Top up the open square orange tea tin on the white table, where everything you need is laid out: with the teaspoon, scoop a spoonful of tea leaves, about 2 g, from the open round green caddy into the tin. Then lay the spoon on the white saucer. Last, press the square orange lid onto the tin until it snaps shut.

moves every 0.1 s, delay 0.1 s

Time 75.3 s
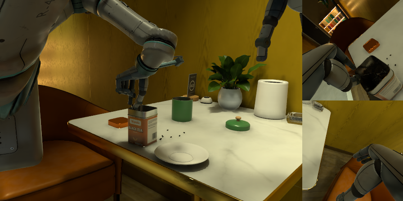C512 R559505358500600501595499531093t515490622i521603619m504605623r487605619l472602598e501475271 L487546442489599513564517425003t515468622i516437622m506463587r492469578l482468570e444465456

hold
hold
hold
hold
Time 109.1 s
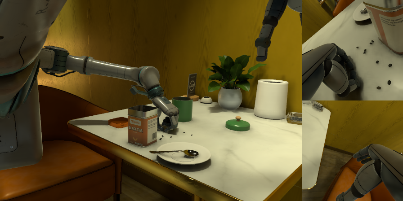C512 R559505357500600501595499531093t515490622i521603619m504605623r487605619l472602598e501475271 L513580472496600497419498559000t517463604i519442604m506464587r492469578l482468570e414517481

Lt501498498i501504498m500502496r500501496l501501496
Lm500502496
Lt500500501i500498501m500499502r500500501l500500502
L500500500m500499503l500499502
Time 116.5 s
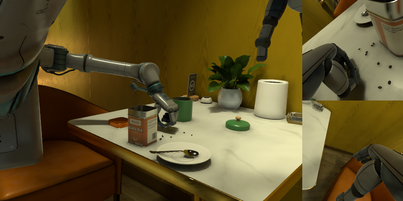C512 R559505358500600501595499531093t515490622i521603619m504605623r487605619l472602598e501475271 L513576473495600497419497559000t517460604i520448603m506465584r491469576l482469568e414515482

hold
L500500500
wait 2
L500503500
L501504500
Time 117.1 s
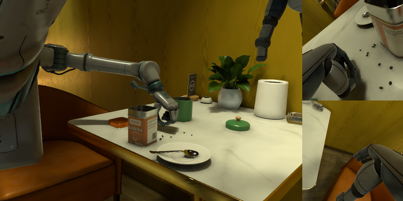C512 R559505358500600501595499531093t515490622i521603619m504605623r487605619l472602598e501475271 L513575473495600497419497559000t517460604i520448603m506465584r491469576l482469568e414515482

L503496503
L505486508501500499500
L508477516502498498500
L511471523503496498500
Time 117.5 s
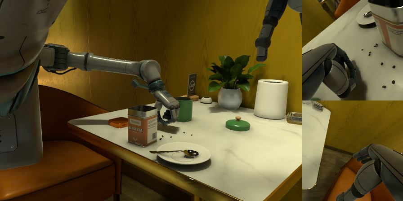C512 R559505358500600501595499531093t515490622i521603619m504605623r487605619l472602598e501475271 L515572475496600498419498559000t517460604i520448603m506465584r491469576l482469568e415513482

L514469530505494498500
L517470534506492497500
L519475538507491496500
L520482539507492496500
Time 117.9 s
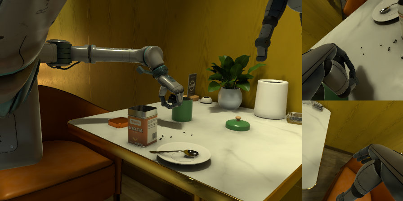C512 R559505358500600501595499531093t515490622i521603619m504605623r487605619l472602598e501475271 L521559490500600505413497550000t517460604i520448603m506465584r491469576l482469568e420509481

L521491541507492496500
L521499540506493497500
L518502534505494497500
L513502524504495498500
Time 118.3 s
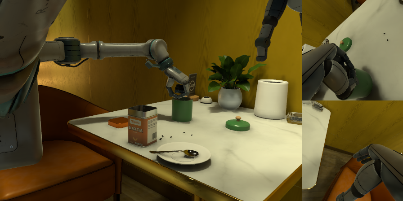C512 R559505358500600501595499531093t515490622i521603619m504605623r487605619l472602598e501475271 L530556507503599514408497540000t517460604i520448603m506465584r491469576l482469568e430508479

L507501513
L502500504502500499500
L500500500501500499500
hold
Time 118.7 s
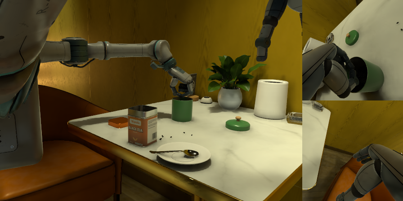C512 R559505358500600501595499531093t515490622i521603619m504605623r487605619l472602598e501475271 L533556512504598517407498537000t517460604i520448603m506465584r491469576l482469568e432509478

hold
hold
L500500500t500501500i499498500
Lt500504501i499494501m500499502r500500501l500499502
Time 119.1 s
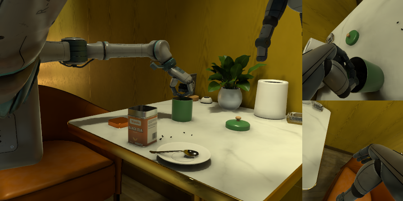C512 R559505358500600501595499531093t515490622i521603619m504605623r487605619l472602598e501475271 L533556512504598517407498536000t517460604i520447603m506465584r491469576l482469568e432509478

Lt500505501i498491502r500499502
Lt500505501m500499502l500499502
Lt500503500
Ll500500501
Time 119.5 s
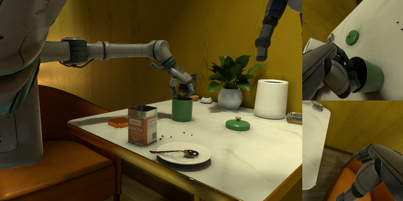C512 R559505358500600501595499531093t515490622i521603619m504605623r487605619l472602598e501475271 L533556512504598517407498536000t517466605i518439604m506464586r491468578l482468570e432509478

hold
Lt500501500i500499500
hold
L499500499i500499500
L495500494499500501500
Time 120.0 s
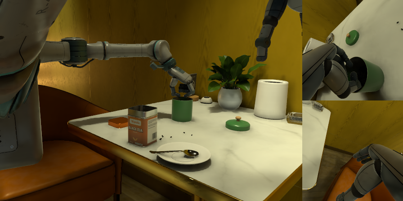C512 R559505358500600501595499531093t515490622i521603619m504605623r487605619l472602598e501475271 L533556512504598517407498536001t518467604i518438604m506464587r491468578l482468570e432509478

L488500488498501501500
L478499478496502502500
L469499470495503503500
L465502466494504503500
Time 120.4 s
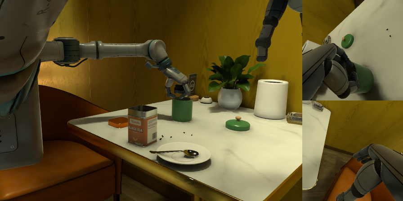C512 R559505358500600501595500532093t515490622i521603619m504605623r487605619l472602598e501475271 L524556503502599513408497539001t517467604i518438605m506464587r491468578l482468570e421508481

L465508466493504503500
L467516467493503503500
L470523468494503503500
L471526468494503503500
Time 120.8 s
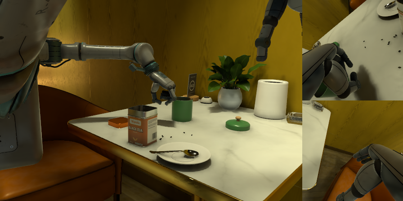C512 R559505358500600501595500531093t515490622i521603619m504605623r487605619l472602598e501475271 L509562487499600504410497544001t517467604i518438605m506464587r491468578l482468570e405510482

L472525469494503503500
L476526474495502503500
L482527481497501502500
L489524489
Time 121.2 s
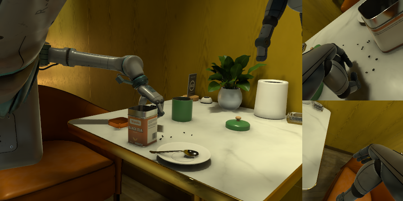C512 R559505357500600501595499531093t515490622i521603619m504605623r487605619l472602598e501475271 L499574476495600498412497547001t517467604i518438605m506464587r491468578l482468570e397511481

L495521495499501500500
L498515499
L499510500
hold
